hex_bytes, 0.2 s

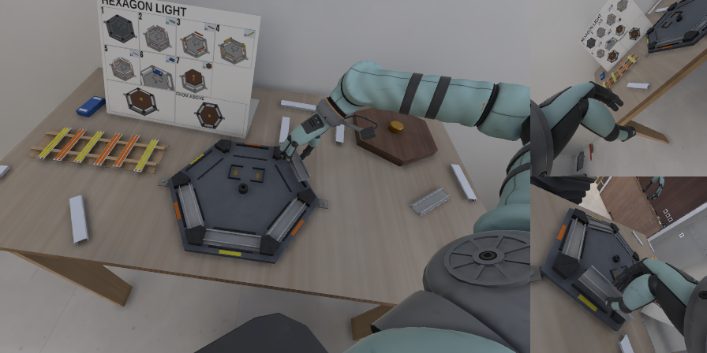R 103 427 392, -6 100 7, -94 -4 -35, 20, tips 12 23 105, 18 55 106, 4 56 105. L -408 325 50, 0 100 5, -4 5 -100, 41, tips 12 -12 104, 18 -66 106, 4 -66 105. Base. Head -28 45. Camera 495, 5 79 61, 100 -7 0

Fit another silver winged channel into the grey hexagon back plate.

8638538967F27FE7B1EEC8008008008008008008008008007FD8028018008008007AE800800800800800800800800800800800800800800
